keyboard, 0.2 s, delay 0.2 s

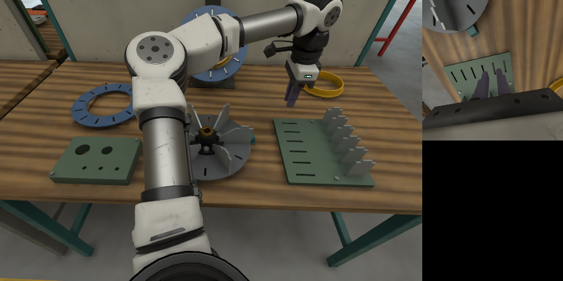R 227 361 493, 0 100 0, 4 1 100, 18. Base. Camera 500, 0 73 68, 100 0 0

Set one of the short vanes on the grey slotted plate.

> d44 w8
